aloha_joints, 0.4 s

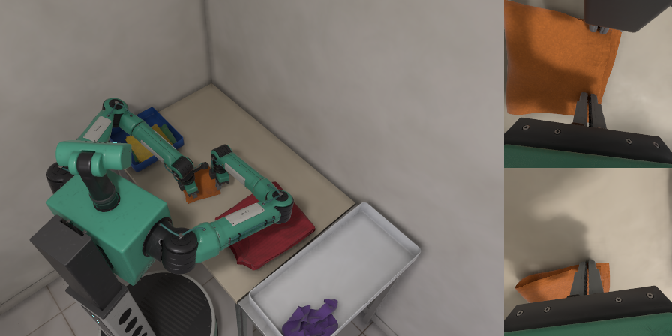R joints 74 24 -93 95 -97 79 105, 539 -38 14, -12 8 -99, -56 -83 0, 4. L joints 82 24 -108 117 -113 71 -117, 443 25 17, 10 -7 -99, -58 -82 0, 4. Torso joints 644. Base. Camera -300 -748 1543, 52 33 -79, 53 -85 0
[1.437, 0.420, -1.884, 2.046, -1.976, 1.245, -2.036, 0.04, 1.297, 0.423, -1.631, 1.653, -1.701, 1.383, 1.828, 0.04, 0.644, 0.000, 0.000, 0.000]

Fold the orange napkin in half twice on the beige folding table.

[1.437, 0.427, -1.887, 2.059, -1.980, 1.247, -2.030, 0.06, 1.295, 0.422, -1.633, 1.651, -1.703, 1.382, 1.827, 0.06, 0.644, 0.000, 0.000, 0.000]
